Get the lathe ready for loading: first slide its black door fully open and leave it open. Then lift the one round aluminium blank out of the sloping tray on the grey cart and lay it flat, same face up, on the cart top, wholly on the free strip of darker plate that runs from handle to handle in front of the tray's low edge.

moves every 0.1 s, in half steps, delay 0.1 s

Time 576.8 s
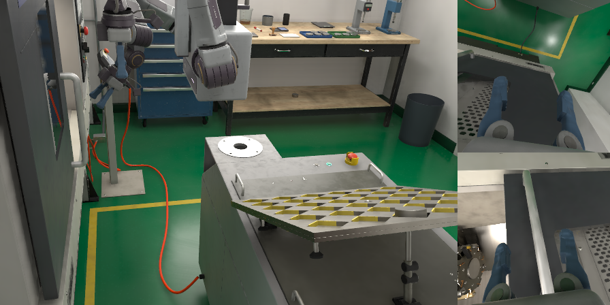C529 R403633572445578469551502414072e417555631 L444580483500600500525500403072e480528532

R541466539517498473500
R524478525511498481500
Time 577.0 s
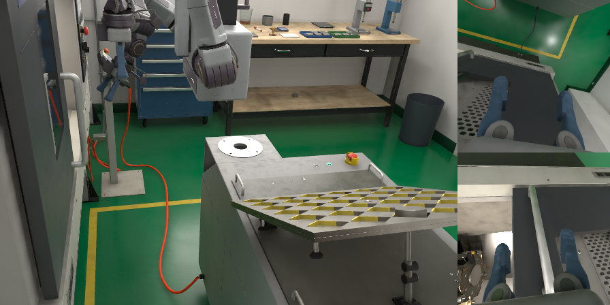C529 R408630576454585473552502415072e418552635 L444580483500600500525500403072e480528532

hold
hold
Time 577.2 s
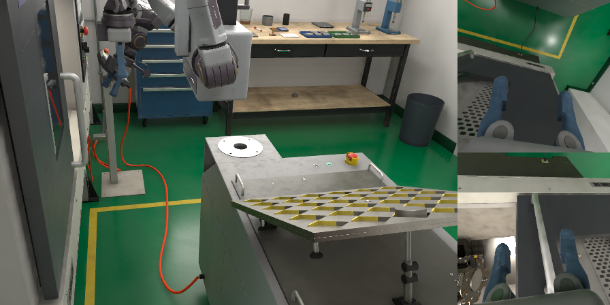C529 R410628578458588476553502415072e418552637 L444580483500600500525500403072e480528532

hold
hold
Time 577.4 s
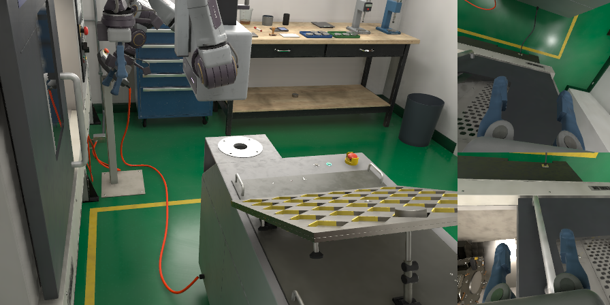C529 R410627578459588476553502415072e418552637 L444580483500600500525500403072e480528532

B500500502
B500501507
B500502515
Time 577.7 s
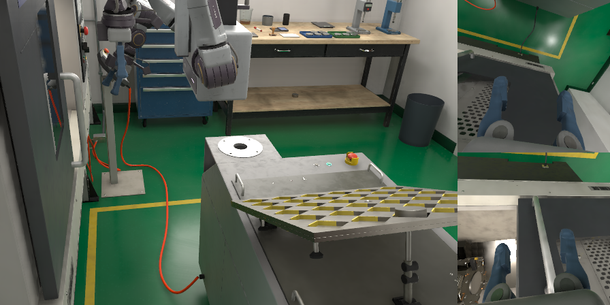C529 R410627578460588476553502415072e418552637 L444580483500600500525500403072e480528532

B500503525
B500503535
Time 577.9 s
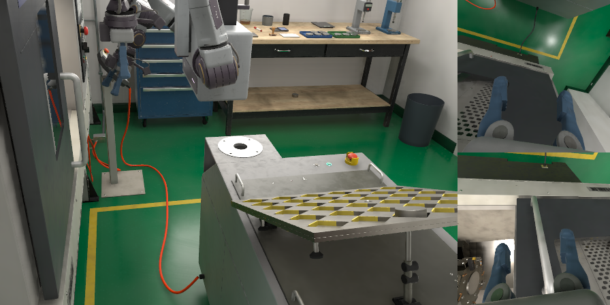C529 R411628575460588475556502417072e416552634 L447580481500600500527500404072e482528531

B500504544
B501505552
